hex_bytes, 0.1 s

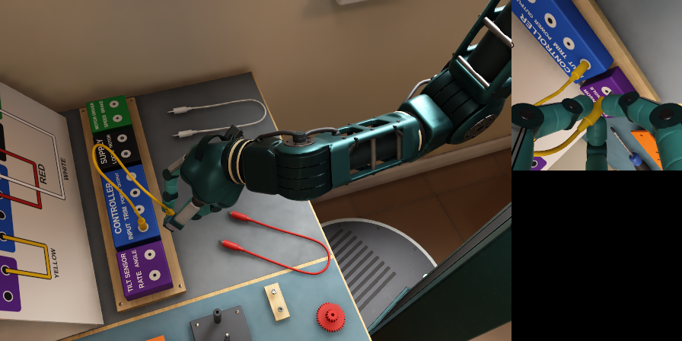R -83 644 312, -55 82 -15, 59 25 -77, 9, tips 0 -13 152, 12 7 151, -11 6 152. Base. Camera 757, 5 85 52, 100 -6 0

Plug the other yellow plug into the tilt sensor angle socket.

7A681C89E7ED737747FFF800800800800800800800800800800800800
